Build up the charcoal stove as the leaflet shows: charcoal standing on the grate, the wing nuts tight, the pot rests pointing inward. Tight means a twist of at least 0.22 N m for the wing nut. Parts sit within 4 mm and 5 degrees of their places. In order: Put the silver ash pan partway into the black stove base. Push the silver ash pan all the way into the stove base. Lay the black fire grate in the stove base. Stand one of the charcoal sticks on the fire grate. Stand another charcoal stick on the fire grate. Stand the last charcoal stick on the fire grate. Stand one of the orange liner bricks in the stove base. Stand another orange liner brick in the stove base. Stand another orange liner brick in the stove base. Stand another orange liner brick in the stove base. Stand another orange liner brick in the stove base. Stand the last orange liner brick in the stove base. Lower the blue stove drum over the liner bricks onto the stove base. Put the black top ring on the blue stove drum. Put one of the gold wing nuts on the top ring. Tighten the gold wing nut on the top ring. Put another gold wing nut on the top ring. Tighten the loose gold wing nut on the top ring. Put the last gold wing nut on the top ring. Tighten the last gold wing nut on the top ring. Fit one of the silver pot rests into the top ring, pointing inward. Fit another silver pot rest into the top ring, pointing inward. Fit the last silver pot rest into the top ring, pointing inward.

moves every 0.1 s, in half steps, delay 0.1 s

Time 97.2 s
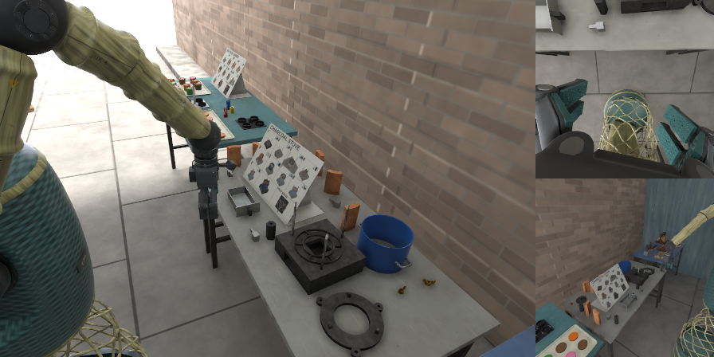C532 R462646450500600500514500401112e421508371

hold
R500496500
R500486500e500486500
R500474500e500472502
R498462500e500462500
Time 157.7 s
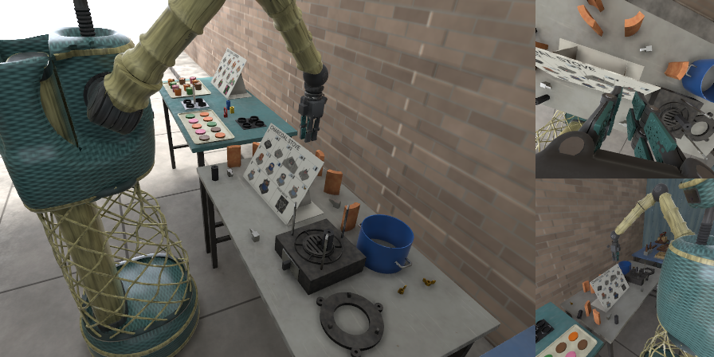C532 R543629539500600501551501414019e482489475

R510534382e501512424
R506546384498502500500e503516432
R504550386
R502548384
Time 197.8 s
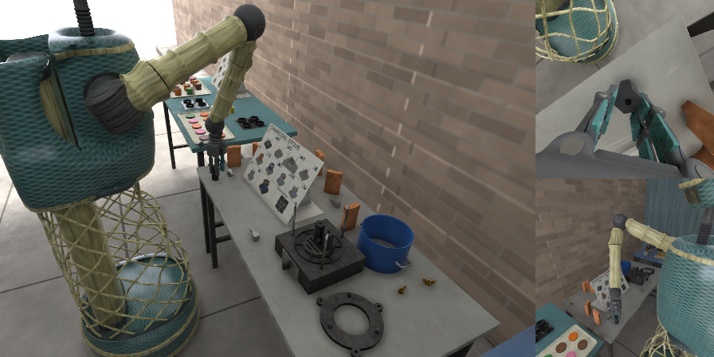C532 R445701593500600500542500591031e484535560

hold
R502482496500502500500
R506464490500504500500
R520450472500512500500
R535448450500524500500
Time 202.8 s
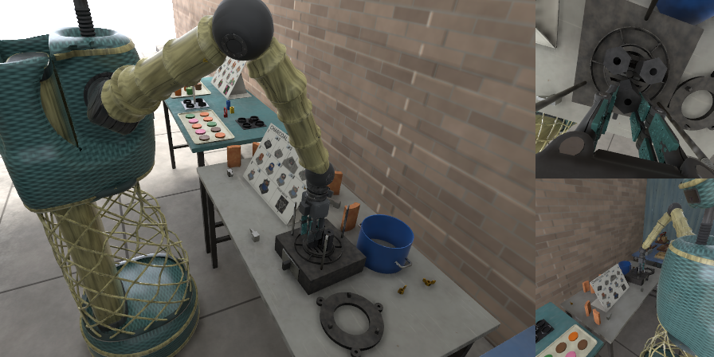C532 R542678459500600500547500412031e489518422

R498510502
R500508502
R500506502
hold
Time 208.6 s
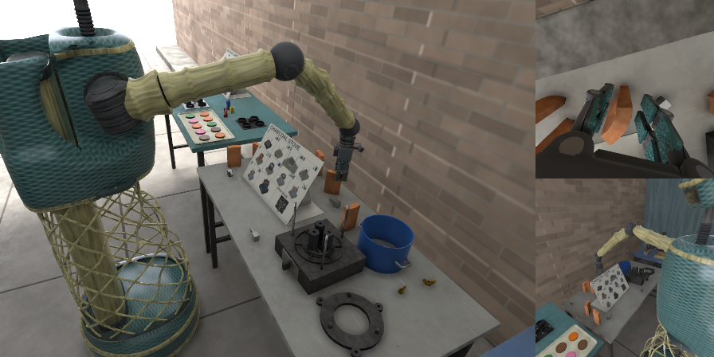C532 R589689572500600500489500401047e515555515

R500500500
hold
hold
hold
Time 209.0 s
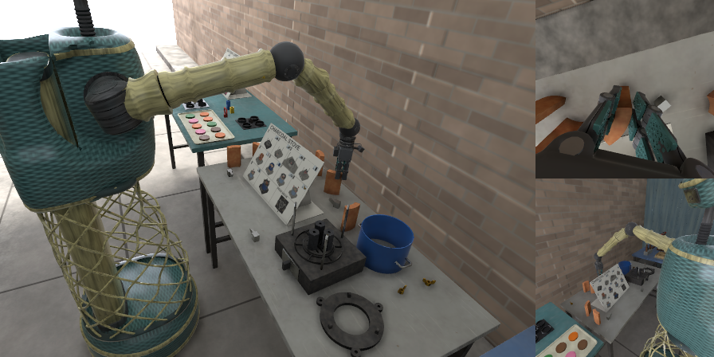C532 R589689572500600500489500401023e515555515

hold
R500480496500502500500
R500458488500504500500e496468480
R500434470500512500500e494448466
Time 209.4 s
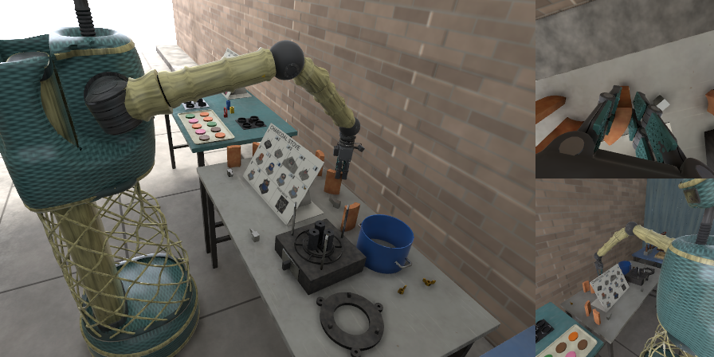C532 R589687571500600500488500401023e515554515

R497424448500520500500
R499414428500528500500
R495412414500534502500
R493408410500538502500
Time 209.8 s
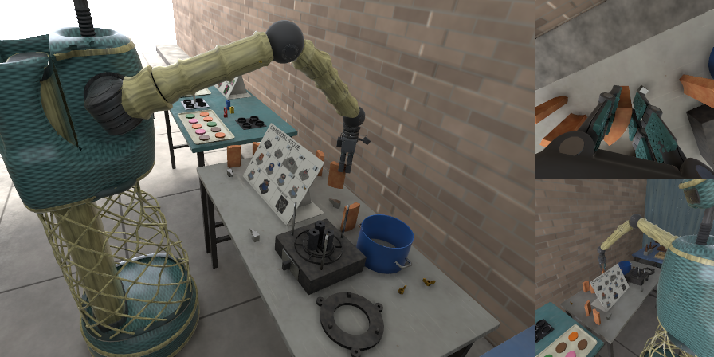C532 R589671558501600500472500404023e512539506

R491406410500538502500
R487406414500536502500e467418440
R483406414498538502500e463422439
R479406416498538502500e457422447
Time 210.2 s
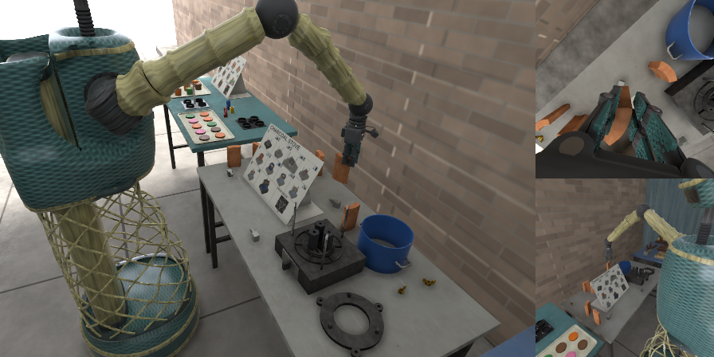C532 R587651539501600501446501416023e506520493

R477406416500538500500e451422451
R471412418500538500500e447426453
R465420416498540502500e447432457
R455446409500546502500
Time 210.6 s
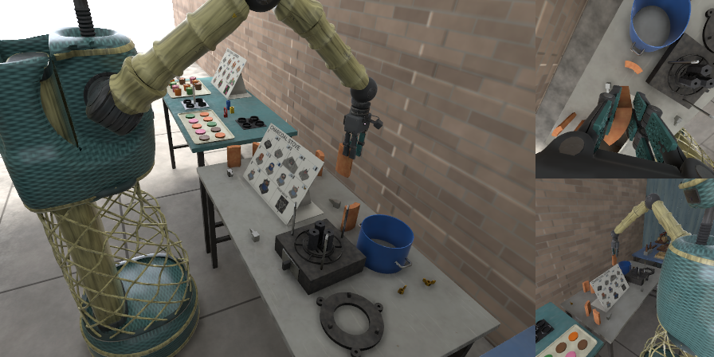C532 R581632521501600500424501435023e495503481

R447474401500550502500
R439492401500552502500
R433496405498552502500e454458475
R425498409498552502500
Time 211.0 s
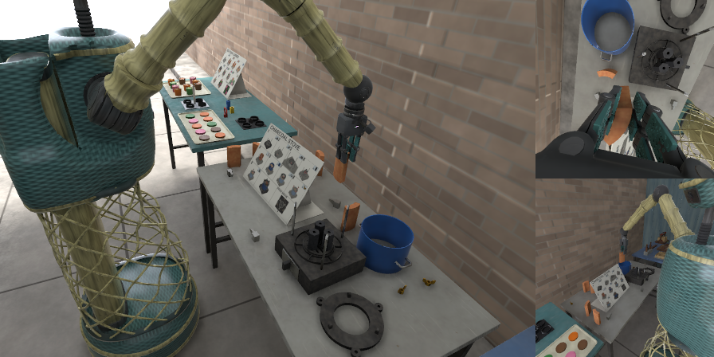C532 R570627500501600500406501467023e484491474

R417498409500552500500
R409498411500552500500
R405498417500552502500e448460491
R409502429500548502500e452466493
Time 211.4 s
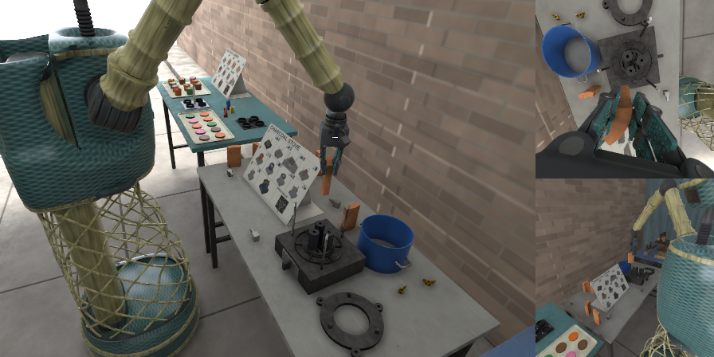C532 R551628480501600500400501506023e473481469

R417508441498542502500e462474497
R439524461498530502500e486490502
R462538477500516502500
R484536488500508502500
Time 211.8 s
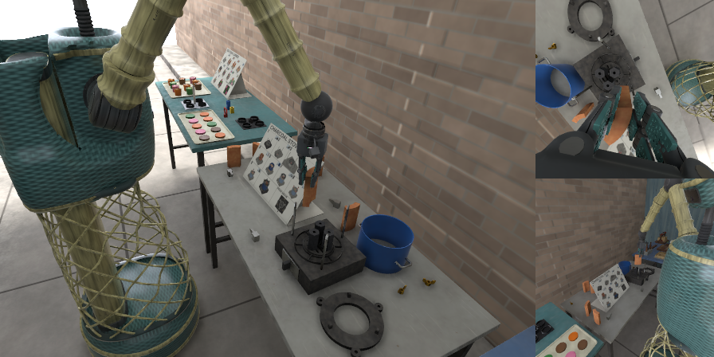C532 R535632469501600500406501533023e465476468

R494524496
R498510500
R498500502
R498498504
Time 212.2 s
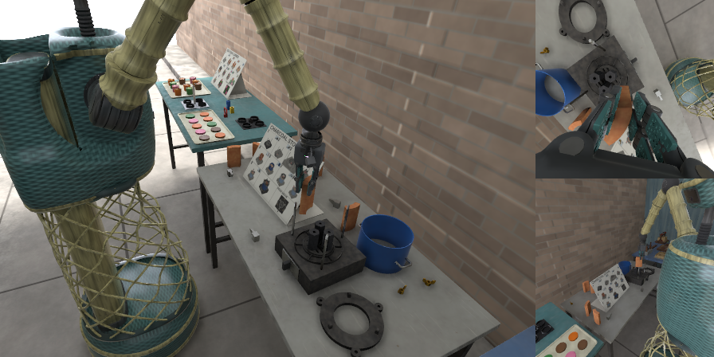C532 R534637467500600500406500535023e469478468

hold
R500498502
hold
hold
hold
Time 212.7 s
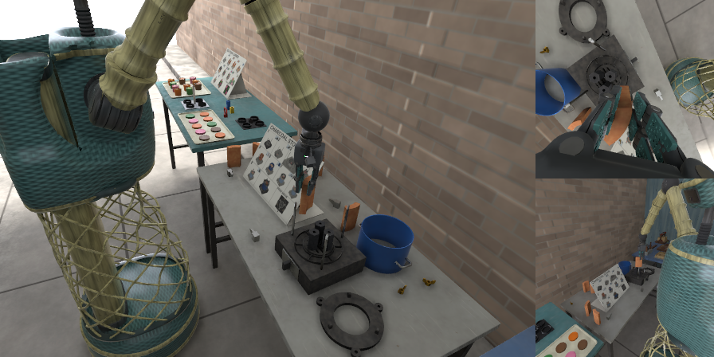C532 R534637468500600500406500535023e469478469

hold
R498514500502500498500
R498534502502500496500
R498556502502500498500
R500568502
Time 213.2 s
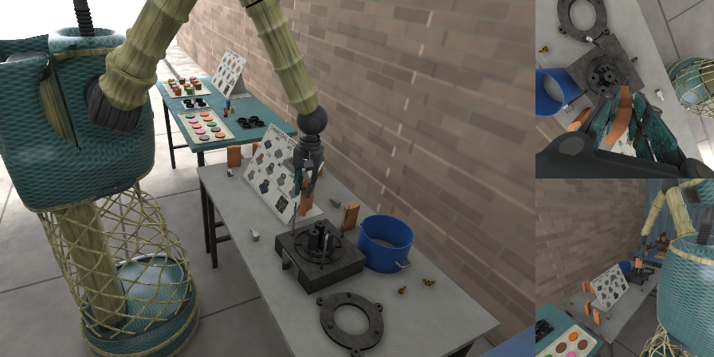C532 R534641468501600500406501535023e471480468

R500576500
R500576500e554550493
R498564500e546546491
R496550500e534536492
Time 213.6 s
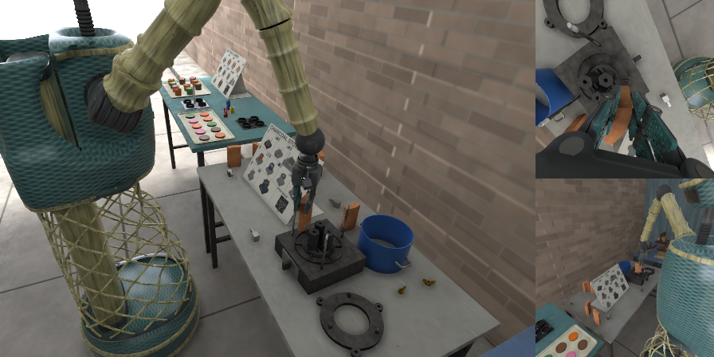C532 R534660468501600501406500535023e486493468

R498532502e522526496
R498518502e512516496
R498506502
R498500500
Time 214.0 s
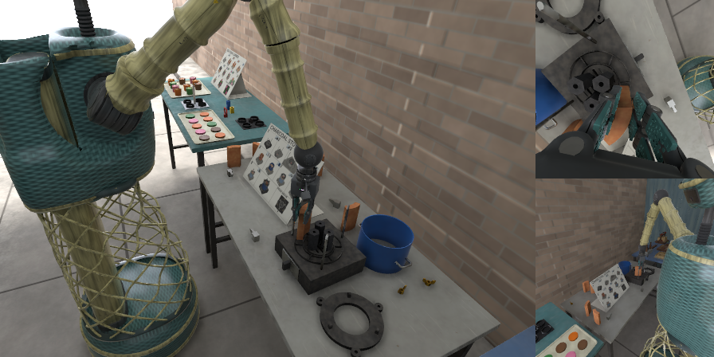C532 R534666468501600501406501535023e489497468

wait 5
R498496502
hold
hold
hold
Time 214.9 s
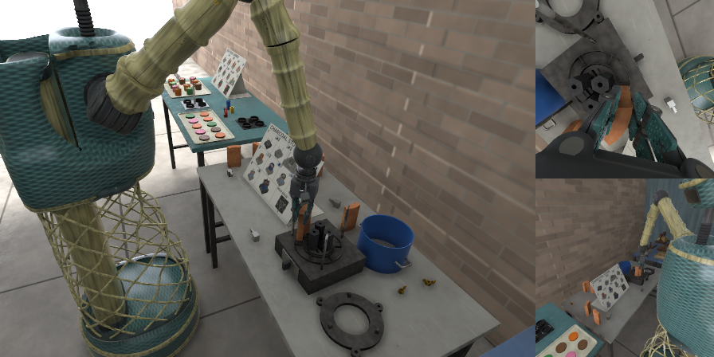C532 R534667468501600501406501535023e489497467

R500506500
R500514500
R500514502
R500510502
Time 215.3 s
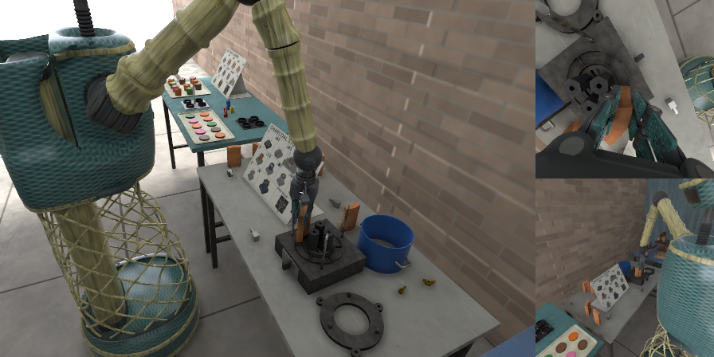C532 R534670468501600501406501535023e491499468

R498506502
R498506500
hold
R500500500
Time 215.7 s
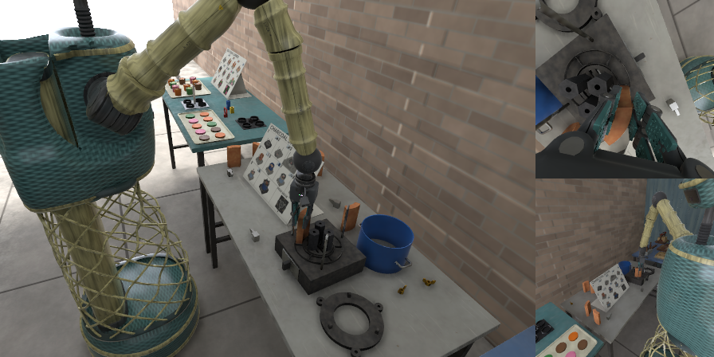C532 R534671468501600501406501535023e492500468

hold
hold
hold
R500500502500500500515
R500500502500500500509
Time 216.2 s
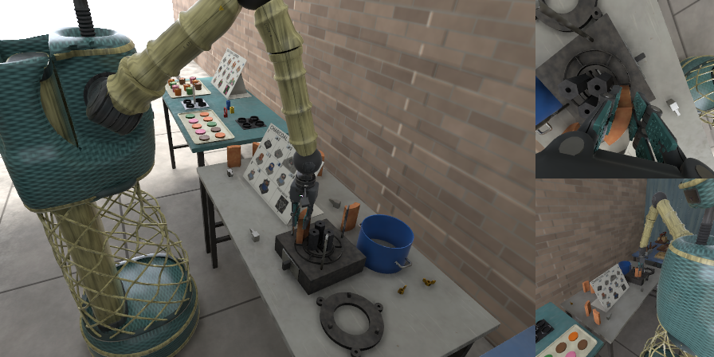C532 R534672468501600501406501535023e492501468

hold
R498498500
hold
hold
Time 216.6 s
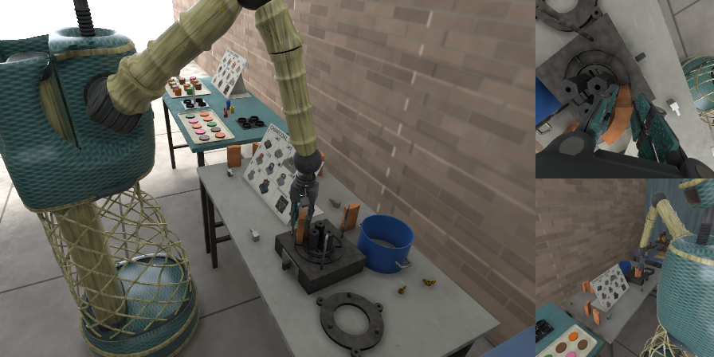C532 R534672468501600501406501535032e492501468

hold
hold
R500480500
R498458500
R498432502
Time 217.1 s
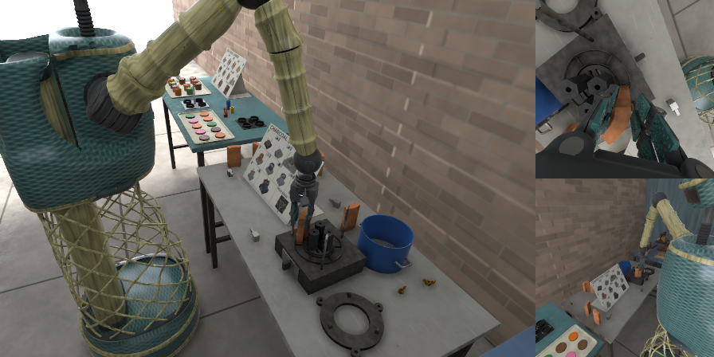C532 R534670468501600501406501535032e491500468

R500414508500500500515e446442501
R504406524e440440511
R509408544500496502500e442444529
R519432578500492502500e465466552
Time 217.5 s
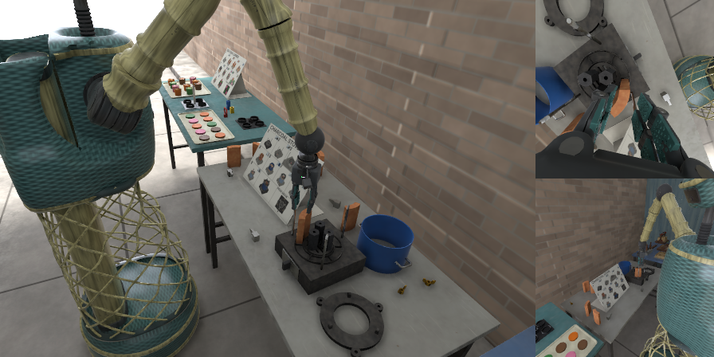C532 R535653470502600501406501535045e480488469

R529460606498492500500e487486566
R532476616498490502500e501500572
R534476616500490502500
R532472616502490500500
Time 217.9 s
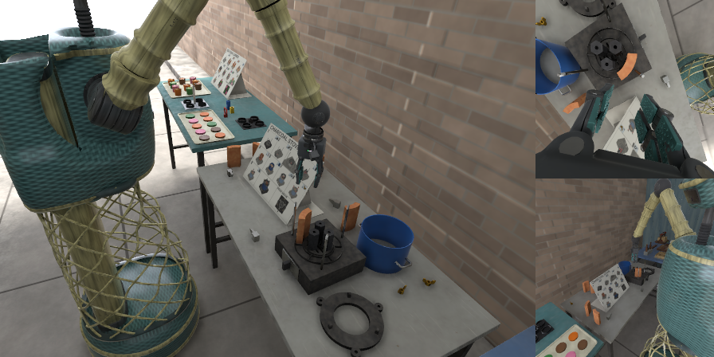C532 R541641493500600500404500528047e475483486

R530474618502490500500
R532478622502488500500
R532486622500488500500e507516560
R532492618500490500500
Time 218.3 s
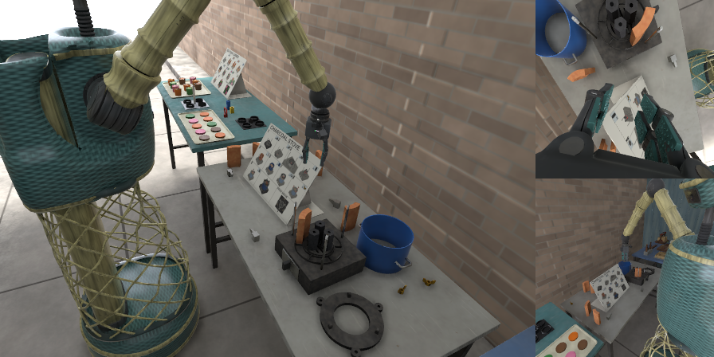C532 R547636516500600500402500521047e475484498

R532496616502490498500
R532498618502490498500
R532500618502490500500
R532502620502490500500
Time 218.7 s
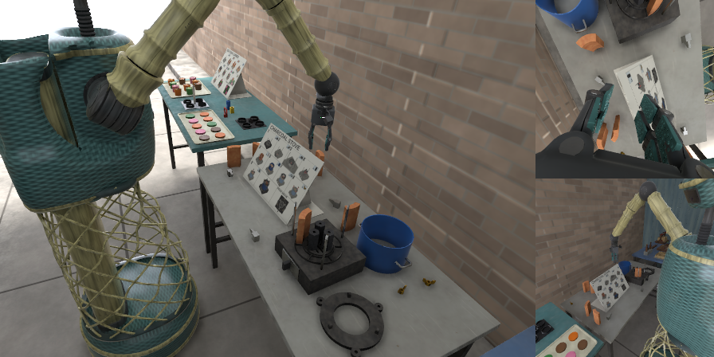C532 R554635542500600500401500514047e477490513

R532508616502490500500e519544558
R530526612502490498500e525556558
R529548606500490498500e531568560
R527566602500490498500e533578562
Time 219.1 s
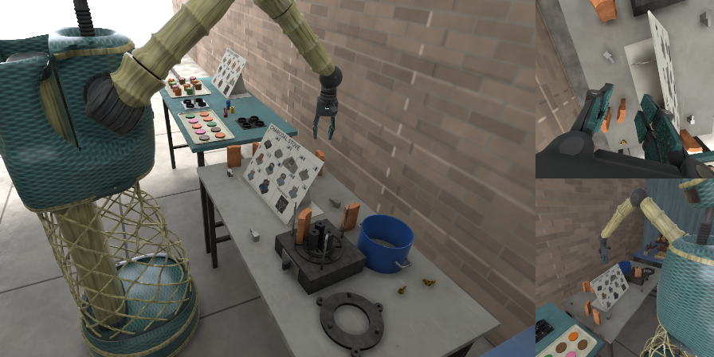C532 R561638568500600500400500506047e481500527

R527572596502492498500
R525574594502492500500
R525574592502492500500
R525568584502492498500
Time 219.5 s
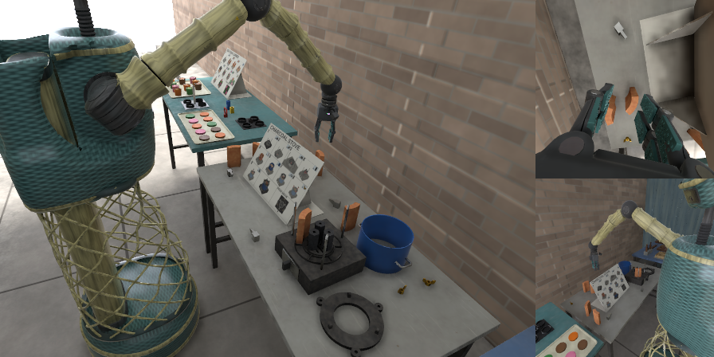C532 R567652590499600500400499499047e488519541

R523562574502492498500
R519552558
R513544544502496498500
R510532526
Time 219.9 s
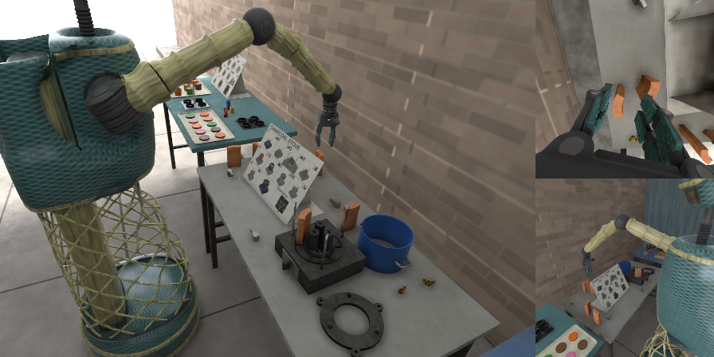C532 R572666607499600500400499494047e492538551

R506522514
R504510506500500498500
R500506502
R500502500
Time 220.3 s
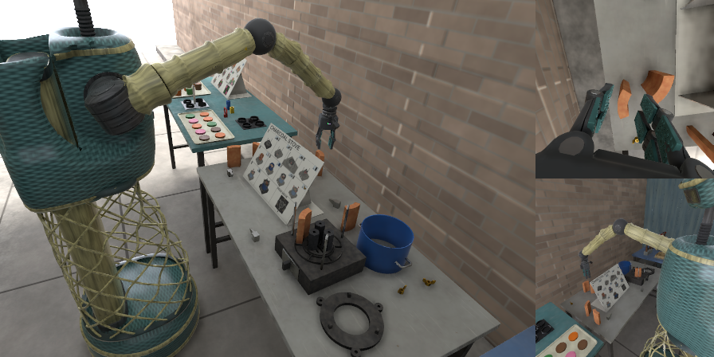C532 R573671611500600500400500493047e493545554

hold
hold
hold
R500500498
R502500496
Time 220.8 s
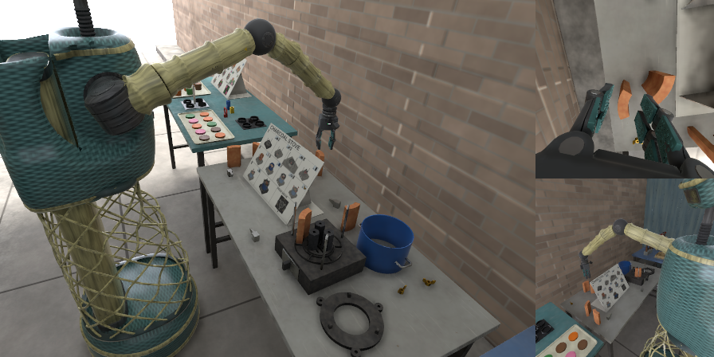C532 R573672611500600500400500493047e493545554

hold
R500500500
R498500502
hold
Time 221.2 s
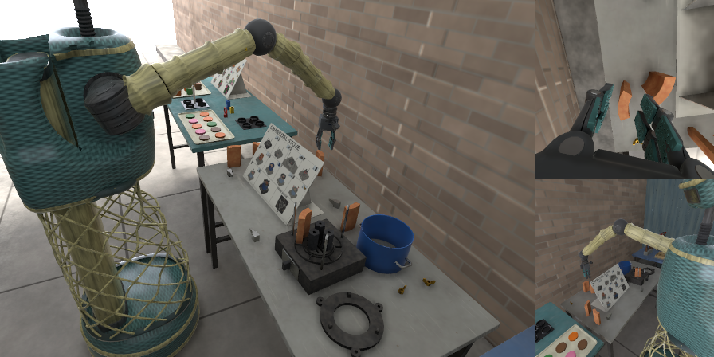C532 R574672611500600500400500493047e493545553

R498502502
R496514502500498500500
R494530502
R494544502500498500500
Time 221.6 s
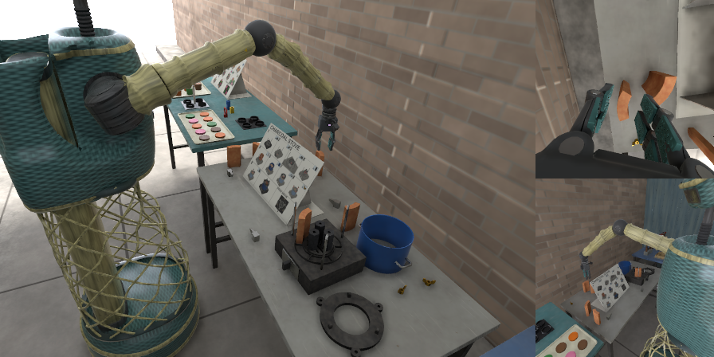C532 R573675611500600500400500492047e494547554

R496552500
R498552500
R500544502
R500532500
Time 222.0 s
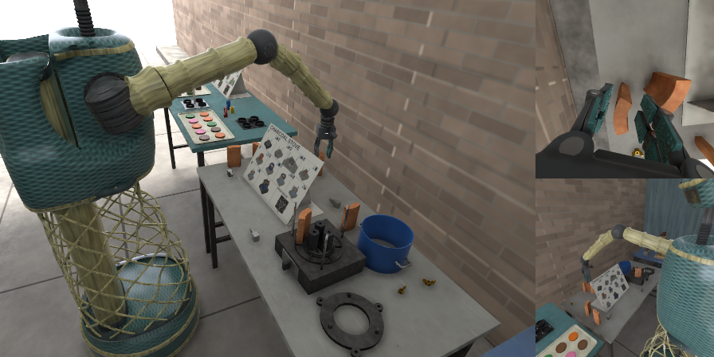C532 R572685611500600500400500491047e495553555

R500520500
R500508500
hold
hold
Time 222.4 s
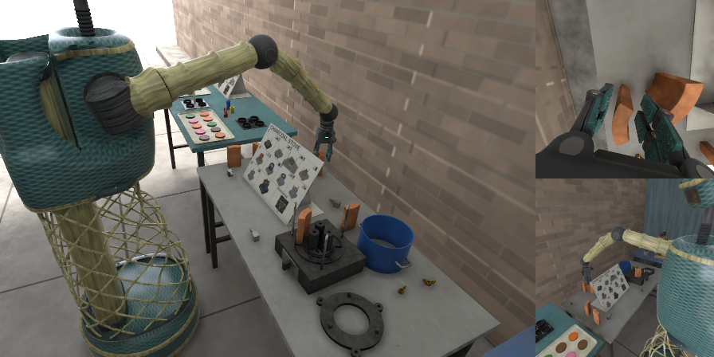C532 R573689611500600500400500491047e496557556

R498500500500500500463
hold
hold
hold
hold
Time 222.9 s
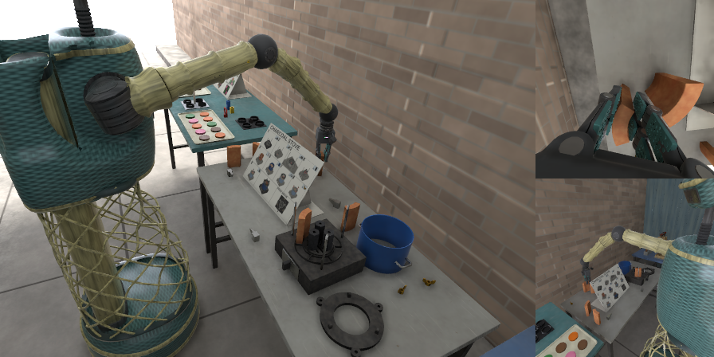C532 R572689611500600500400500491023e496557556

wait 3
R500480500e502486492
R500456500
R502426500
R500404496
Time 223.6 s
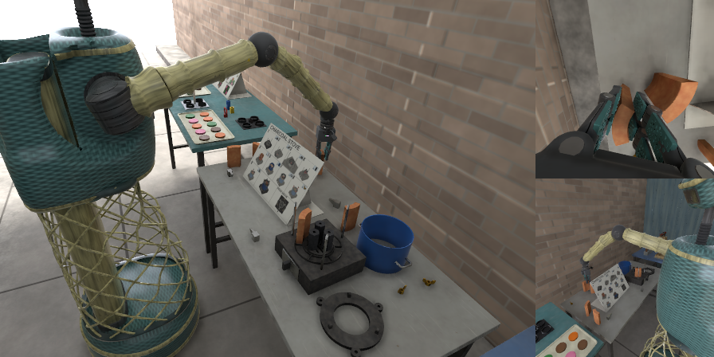C532 R573683611500600500400500491023e495550555

R498390484500498500500
R499388464
R497406430500498500500e493406446
R497424402500496500500
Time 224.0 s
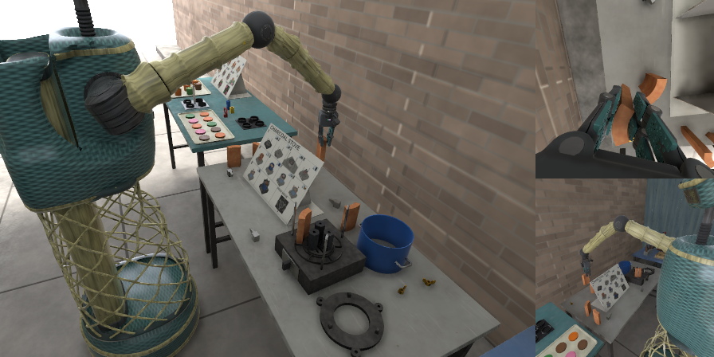C532 R572661606501600500400501490023e491531548

R498434388500496502500
R498436386500496502500
R496438386500496502500
R494438386500496502500
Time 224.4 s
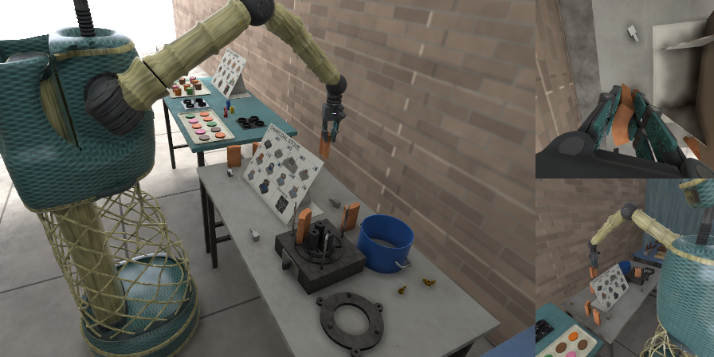C532 R572649585501600500401501487023e490517535

R496438386500494500500e489434414
R498438386e489438410
R500438384500496502500
R500438386500494502500
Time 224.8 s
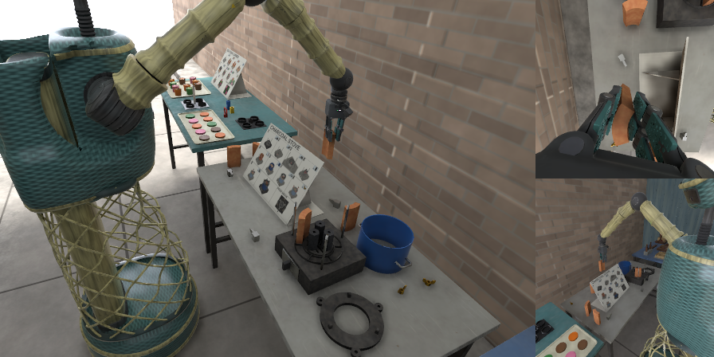C532 R571634557501600501401501483023e487499512

R498438388
R498440388498496500500
R498448384500494500500e477464412
R498458378500494500500e481470406
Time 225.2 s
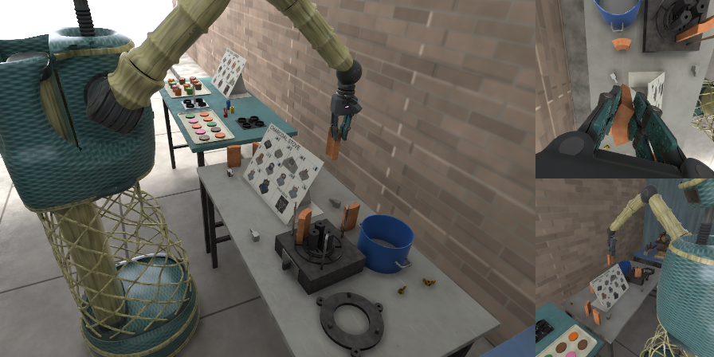C532 R571621532501600500402501479023e482489494

R496480376500496500500e487482412
R496500376500496500500e495492416
R498518376498494502500e503502418
R498528378498494502500e507510422
